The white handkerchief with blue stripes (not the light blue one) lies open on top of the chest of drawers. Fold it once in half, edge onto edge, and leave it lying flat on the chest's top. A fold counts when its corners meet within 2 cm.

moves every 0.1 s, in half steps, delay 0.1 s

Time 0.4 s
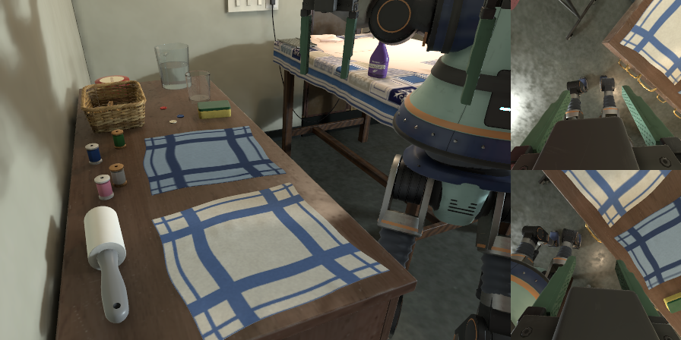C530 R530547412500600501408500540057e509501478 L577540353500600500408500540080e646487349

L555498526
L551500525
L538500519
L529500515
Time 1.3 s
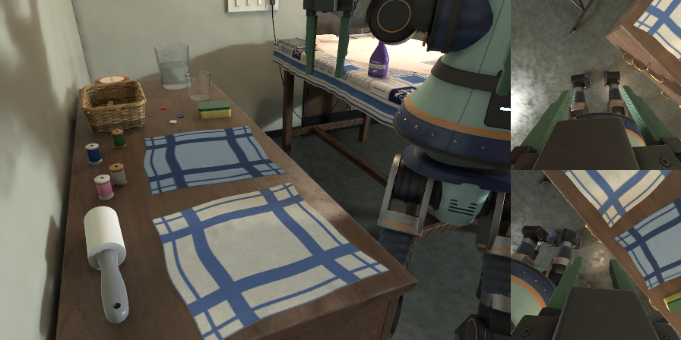C530 R530546412500600501408500540042e509501478 L591539360500600500408500540080e661483345

hold
R495502496499504498500
R490504493495510495500
R482508489493514494500
R478514483492520491500e489538503
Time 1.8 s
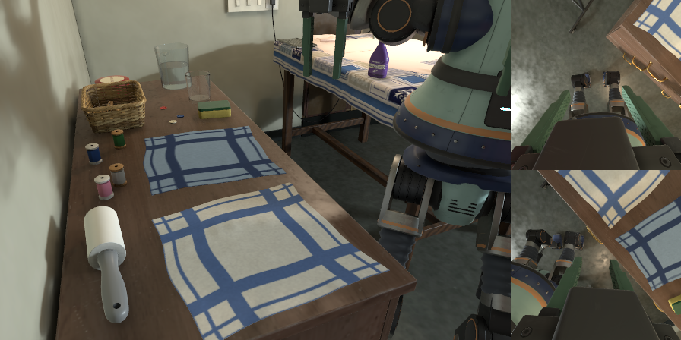C530 R529547410503600498410503544042e508503478 L591539360500600500408500540080e661483345

R473520478491526487500e485550500
R470526473490528483500e483564495
R470536466493530481500e480572488
R472544461495532480500e480574476
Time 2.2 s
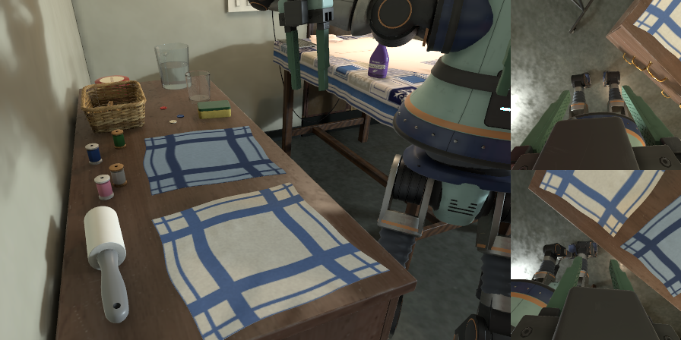C530 R523552405513599490422516560042e505514478 L591539360500600500408500540080e661483345

R478550452497532480500e483580466 Le500500500
R485556442499530481500e484582454
R496562432503526482500e487578436
R509568426509524484500e491572423
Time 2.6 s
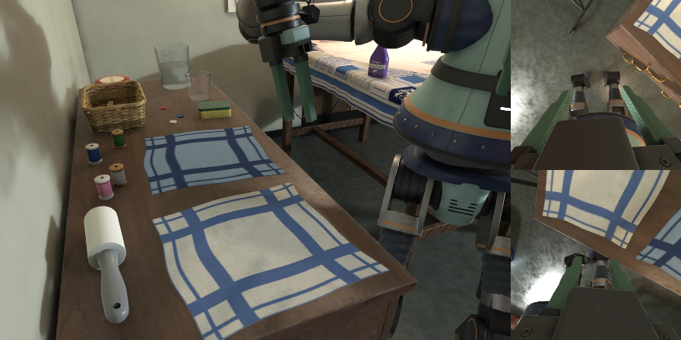C530 R519563394525596485441527576042e501531470 L591539360500600500408500540080e661483345

R521566421512520489500e496562412
R532562416514516494500e501550402
R541556416515512500500e508540398
R544548419512508508500e514526400
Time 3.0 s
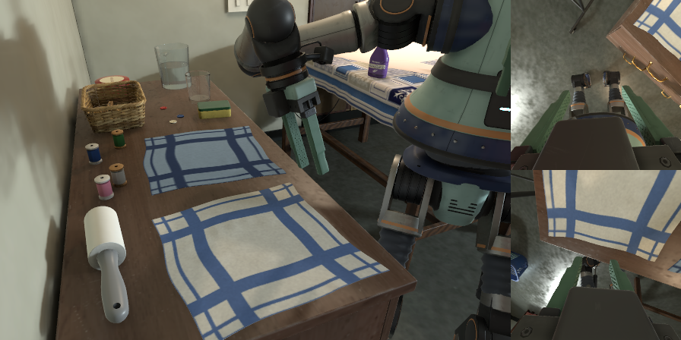C530 R524578376530595491454523586042e500545451 L591540360500600500408500540080e661483345

R547542424513506512500e518512401
R545534432512504516500e520500408
R541526437509502519500e524494415
R535518443506502523500e526490424
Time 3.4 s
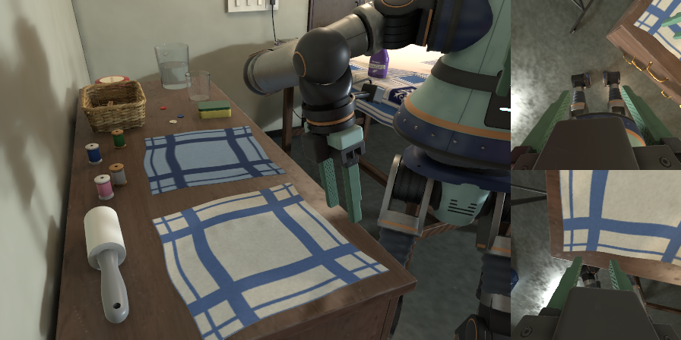C530 R534586360520598500455509589042e504549428 L591540360500600500408500540080e661483345

R531512451504502522500e525486434
R524508459500502521500e524486446
R517504470499502516500e520488458
R512502479501500513500e515488471
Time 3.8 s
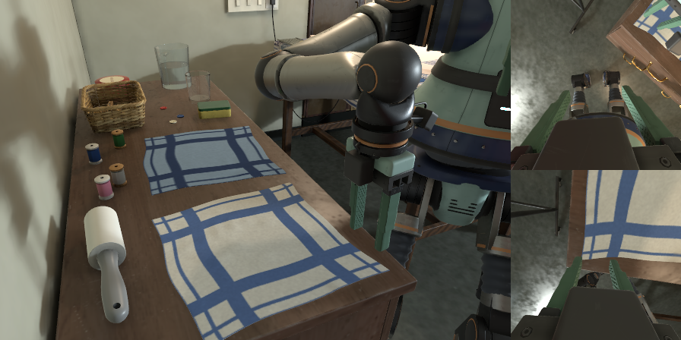C530 R541589350504600502456500590042e510546413 L591539360500600500408500540080e661483345

R506500487500500508500
R502500494
hold
hold
R502504501
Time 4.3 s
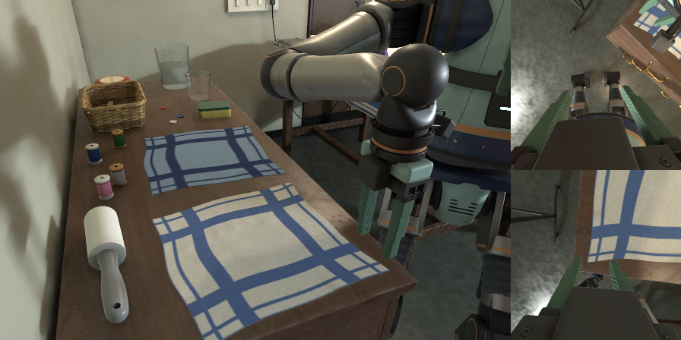C530 R542589347499600502456497590042e512544409 L591539360500600500408500540080e661483345

R504518501
R505532504
R505542504
R503546503
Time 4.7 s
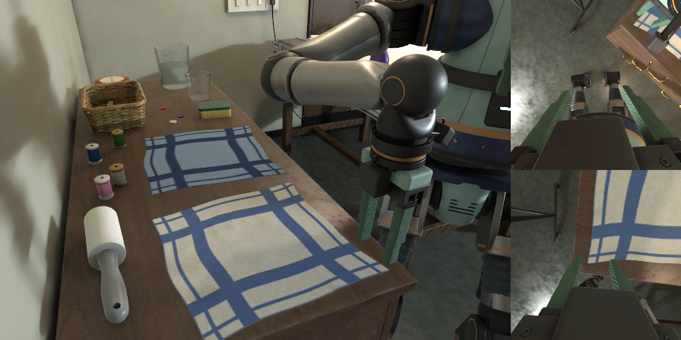C530 R543593348499600502456498590042e512546409 L591539360500600500408500540080e661483345

R503540503
R501528502
R502518501
R500510500
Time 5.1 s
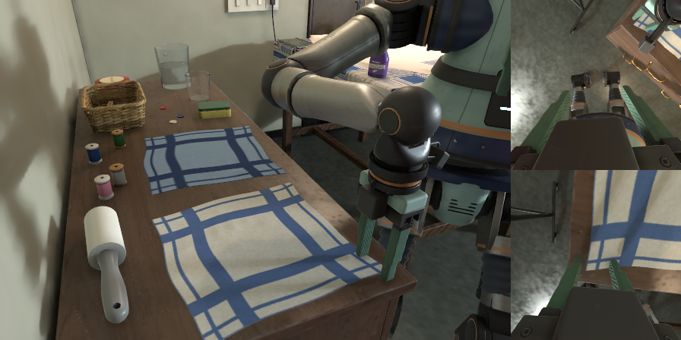C530 R543601348499600502456498590042e513550411 L591539360500600500408500540080e661483345

R500510500
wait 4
R500508500
hold
hold
R498508508500500500460
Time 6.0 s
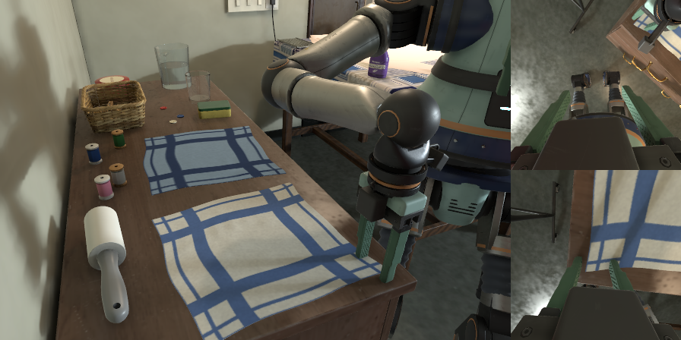C530 R543601348499600502456498590042e513550411 L591539360500600500408500540080e661483345

R494508515500500500460
R490508520502500501460
R493508519500500500490
R494508513500500500490
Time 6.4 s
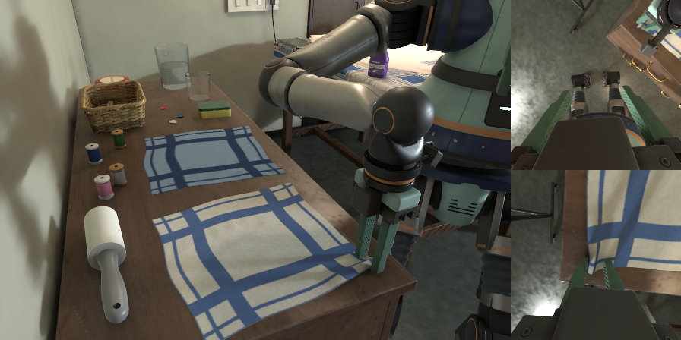C530 R542601351498600502456497590020e511550413 L591539360500600500408500540080e661483345

R496508507501500498490
R499508504501500498490
R499506502500500500494
R501492504500500500495
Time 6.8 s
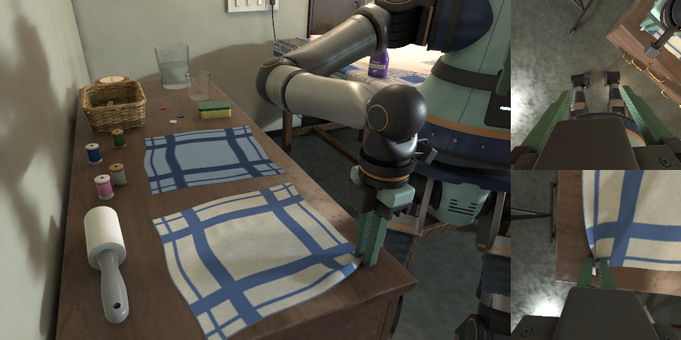C530 R541601353499600502456498590006e510550415 L591539360500600500408500540080e661483345

R499474512
R495450524498500499500
R490436537496500499500e475468530
R481434553495500496500e464456554
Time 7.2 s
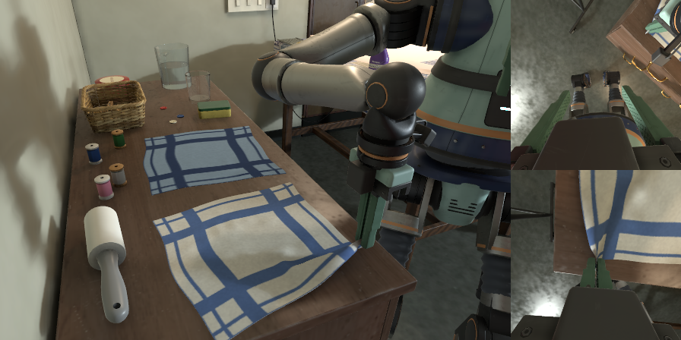C530 R540592358499600500456499590002e507545419 L591540360500600500408500540080e661483345

R474438568493500496500e462460576
R472454577491498495500e467472593
R467468580491498495500e474476605
R466482576491500493500
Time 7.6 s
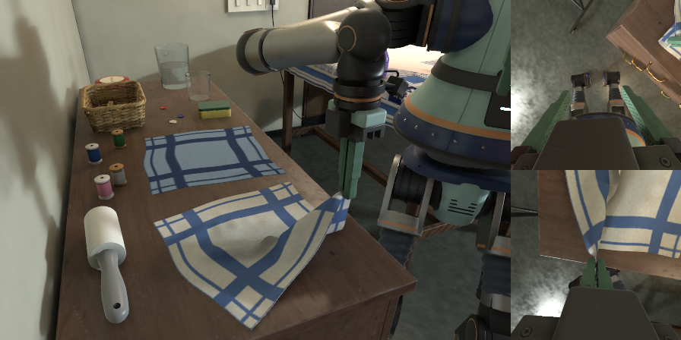C530 R535582371502600494455506589002e501539432 L591539360500600500408500540080e661483345

R471494565493500496500
R483500537
R495500511
R500500500
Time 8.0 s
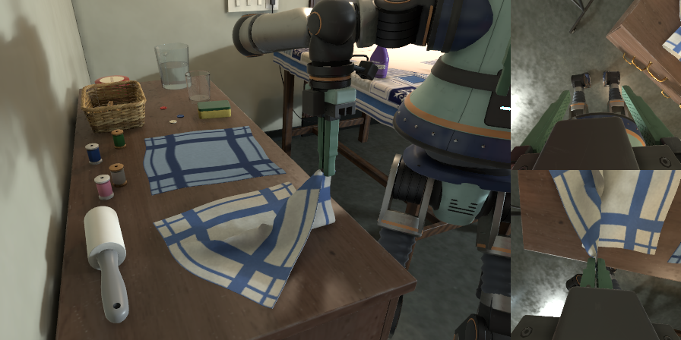C530 R530580382504599490456511589002e498535452 L591539360500600500408500540080e661483345

hold
hold
hold
R485506523497500497500
R471512550493500496500
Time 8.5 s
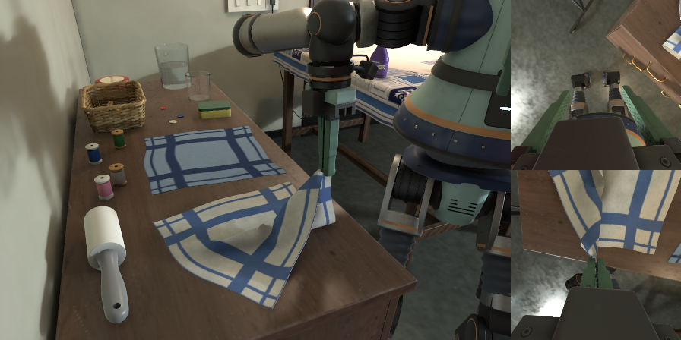C530 R530581383505599490456511589002e498535452 L591540360500600500408500540080e661483345

R462522566493502496500
R459536570493500496500
R462548562493500496500
R464552552493500496500
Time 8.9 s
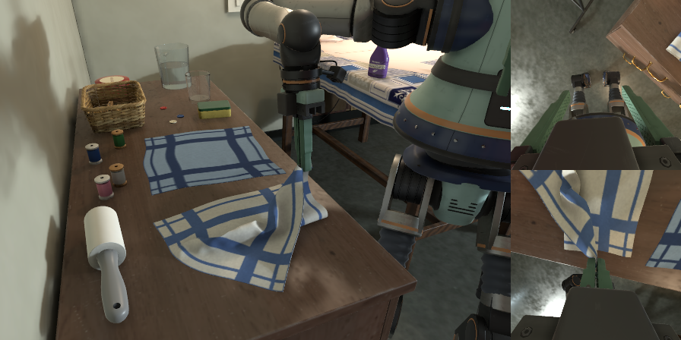C530 R521587397508598485456517588002e502527474 L591539360500600500408500540080e661483345

R473550538
R480546526498500499500
R488536513
R492526506
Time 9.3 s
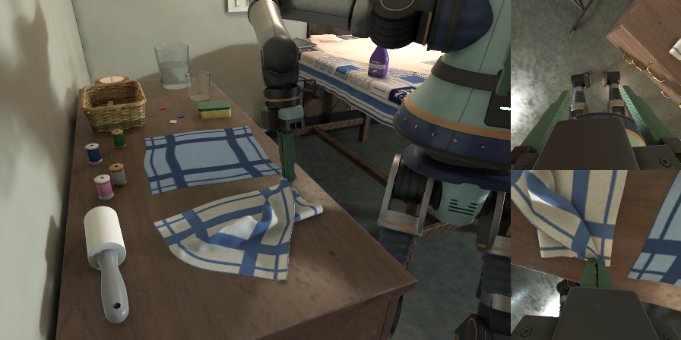C530 R516597404510598482457521588002e507520484 L591539360500600500408500540080e661483345

R495514503
hold
hold
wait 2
R500498500498500499540
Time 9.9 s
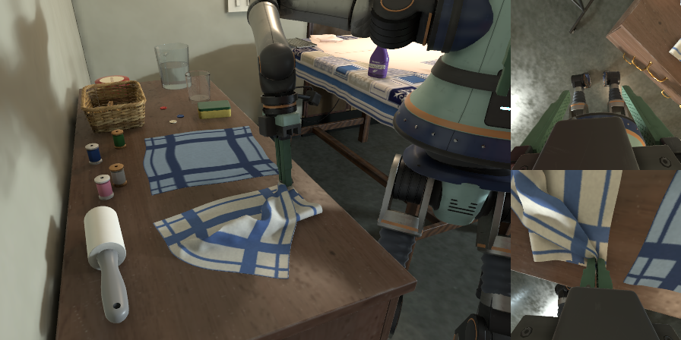C530 R515600405510598482457521588002e507520484 L591539360500600500408500540080e661483345

R499498502
R498494506
R496486507e506500508
R493470502e506502508
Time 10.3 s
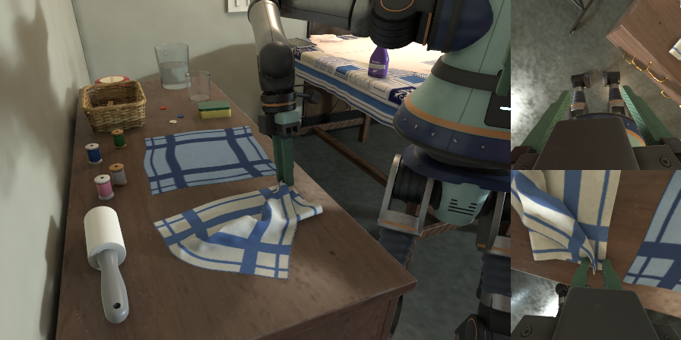C530 R515599406510598481457521588025e507519485 L591540360500600500408500540080e661483345

R492458491
R488454470501488504500
R484456448499474510500
R480464426500466515500
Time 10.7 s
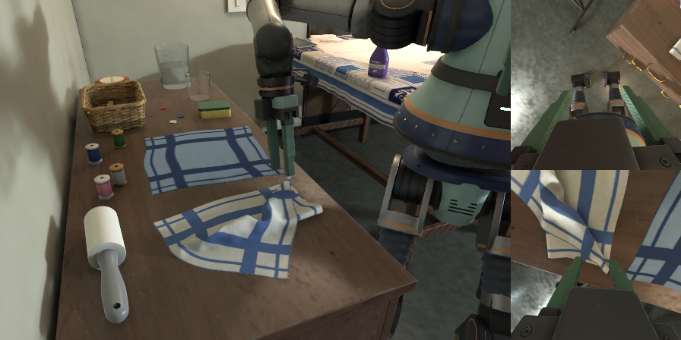C530 R513590401509598482451520585042e507520484 L591539360500600500408500540080e661483345

R477476412500462515500
R476486404500460515500
R476496402500462515500
R479504400498464516500
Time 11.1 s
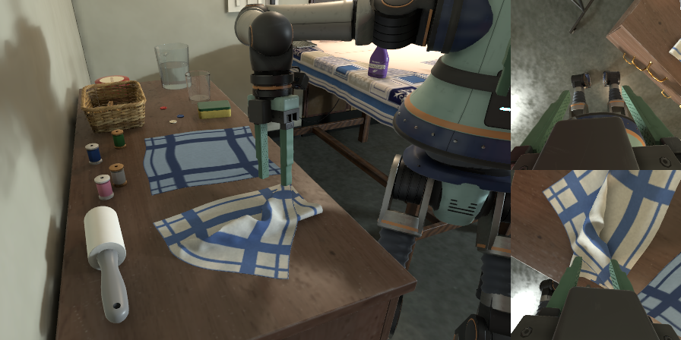C530 R507585382503599483427514567042e500531466 L591539360500600500408500540080e661483345

R479510400498462516500e497528401
R479518405498460516500
R479524413498460516500
R485528437498466516500
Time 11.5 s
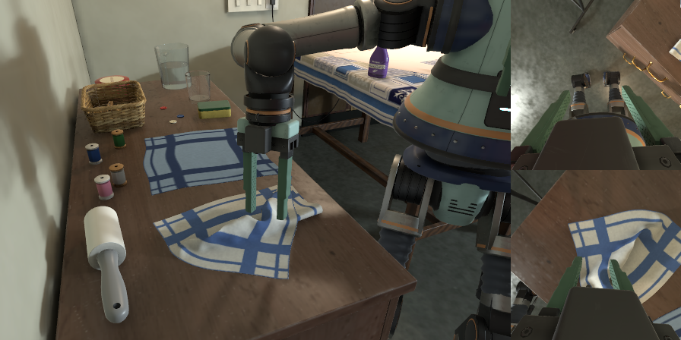C530 R503588360497598482409505542042e499539444 L591540360500600500408500540080e661483345

R489528457498472514500
R493528473498482508500
R494526484499492504500
R498516493499498502500
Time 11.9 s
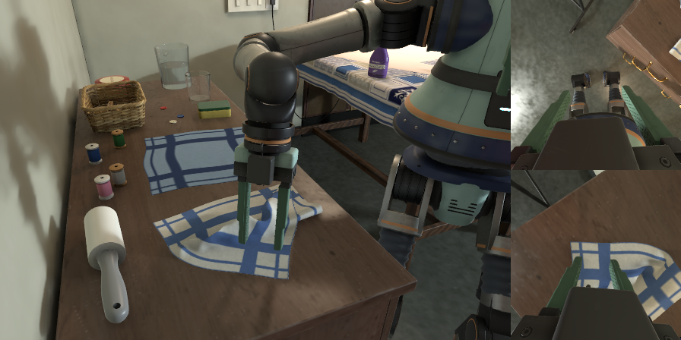C530 R501594352493598481403499525042e501542435 L591539360500600500408500540080e661483345

R501506498
hold
hold
R511476499500496500500
R523458498500492500500
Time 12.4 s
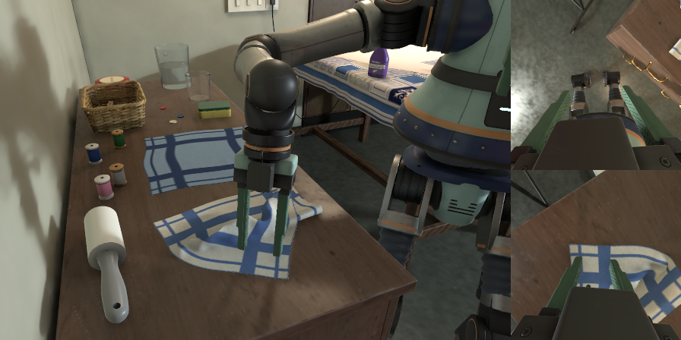C530 R501595351493598480403498525042e501543434 L591539360500600500408500540080e661483345

R537472496499488502500
R543502496499486502500
R528526498500490500500
R511534499
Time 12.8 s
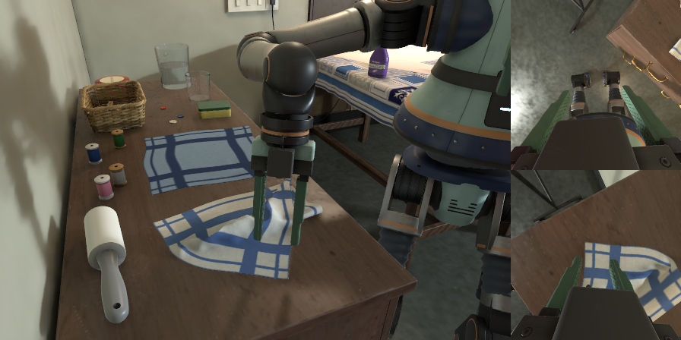C530 R508590350494598479401497516042e501541433 L591539360500600500408500540080e661483345

R502524501
R500510500
hold
R500500500
